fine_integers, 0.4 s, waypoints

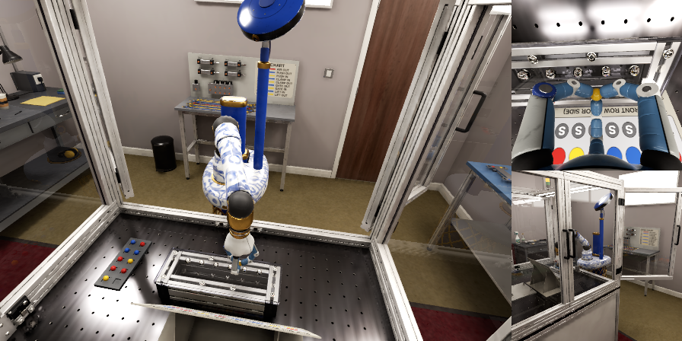R 623 142 981, 0 0 -100, 59 81 0, 13, tips 0 -15 132, 12 7 132, -13 7 132. Base. Camera 1169 209 1682, -85 -5 -52, -9 100 5
62343,14174,98091,9681,29870,-53,1269,0,-1475,13183,1204,692,13179,-1265,689,13195,0,0,0

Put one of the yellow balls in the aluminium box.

61737,23919,97414,9667,29885,17,0,0,-1102,12956,639,398,12869,-682,399,12860,13,-5,3
